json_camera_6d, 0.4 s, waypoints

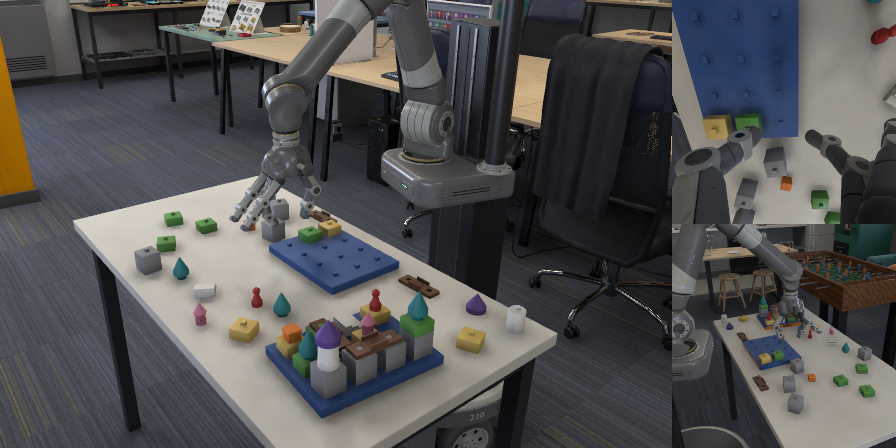R -111 -23 1413, 0 91 42, -84 23 -49, 59, tips 0 -42 176, 30 125 157, 0 40 178, -30 124 157. Base. Camera 684, 0 -91 -42
{"arm": {"position": [-0.111, -0.023, 1.413], "rotation": [0.537, 0.350, -0.768, -0.844, 0.226, -0.487], "gripper": 0.059, "thumb": [0.000, -0.042, 0.176], "index": [0.030, 0.125, 0.157], "middle": [0.000, 0.040, 0.178], "ring": [-0.030, 0.124, 0.157]}, "base": [0.000, 0.000, 0.000]}

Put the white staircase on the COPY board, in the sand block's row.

{"arm": {"position": [-0.141, -0.010, 1.385], "rotation": [0.886, 0.194, -0.421, -0.464, 0.369, -0.805], "gripper": 0.059, "thumb": [0.000, -0.042, 0.176], "index": [0.030, 0.125, 0.157], "middle": [0.000, 0.039, 0.178], "ring": [-0.030, 0.124, 0.158]}, "base": [0.000, 0.000, 0.000]}
